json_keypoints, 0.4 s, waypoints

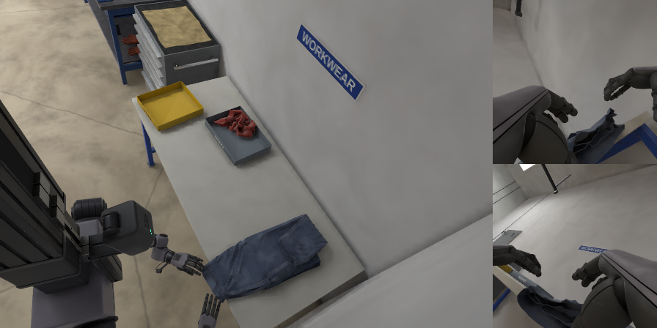R 416 -92 818, 41 79 -47, 22 41 88, 96, tips 15 -9 124, 26 102 126, 5 102 125, -16 102 122, -38 96 106. L 392 73 796, 70 -60 -40, -31 25 -92, 96, tips 15 8 124, 26 -102 125, 5 -102 125, -16 -102 121, -39 -98 105. Base. Camera 273 -341 2415, 29 51 -81, 94 -29 16
{"right": {"points": [367.5, -185.9, 873.6, 403.9, -115.4, 766.6, 428.7, -67.7, 868.8], "thumb": [14.9, -8.8, 124.0], "index": [25.5, 101.8, 125.7], "middle": [5.0, 101.7, 125.0], "ring": [-15.7, 102.0, 121.7], "little": [-38.3, 95.7, 106.4]}, "left": {"points": [308.7, 144.9, 843.5, 374.0, 87.3, 742.7, 410.3, 58.9, 848.7], "thumb": [14.6, 8.3, 124.2], "index": [25.6, -102.2, 125.4], "middle": [5.0, -102.4, 125.4], "ring": [-15.7, -102.0, 121.3], "little": [-38.9, -98.1, 105.3]}, "base": [0.0, 0.0, 0.000]}

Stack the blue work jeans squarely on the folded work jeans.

{"right": {"points": [367.1, -186.1, 873.4, 403.3, -115.6, 766.4, 428.2, -67.9, 868.6], "thumb": [15.0, -8.7, 124.0], "index": [25.0, 101.4, 125.3], "middle": [5.0, 101.9, 125.0], "ring": [-15.9, 102.2, 121.7], "little": [-39.3, 98.9, 104.4]}, "left": {"points": [381.2, 132.9, 829.8, 453.0, 70.9, 736.4, 482.2, 47.6, 845.8], "thumb": [14.8, 9.0, 123.6], "index": [25.3, -102.3, 125.4], "middle": [5.0, -102.6, 125.4], "ring": [-15.5, -101.6, 122.1], "little": [-38.8, -99.0, 104.6]}, "base": [-0.2, 0.0, 0.000]}
